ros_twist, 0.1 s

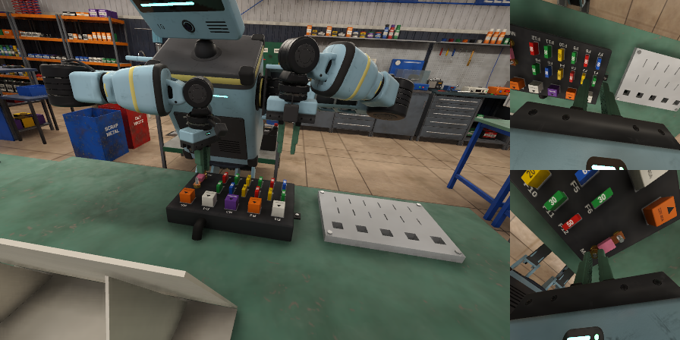R 345 62 80, 0 0 -100, 93 -36 0, 12. L 359 291 171, 0 0 -100, 0 100 0, 21. Base. Camera 905 290 371, -89 -12 -44, -16 98 6

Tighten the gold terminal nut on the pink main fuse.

right_twist: {linear: {x: 0.000, y: 0.000, z: 0.000}, angular: {x: 0.00, y: -0.03, z: -1.49}}
right_gripper: {position: 0.009}
left_twist: {linear: {x: 0.000, y: 0.000, z: 0.000}, angular: {x: 0.00, y: 0.00, z: 0.00}}
left_gripper: {position: 0.020}
cmd_vel: {linear: {x: 0.000, y: 0.000}, angular: {z: 0.00}}
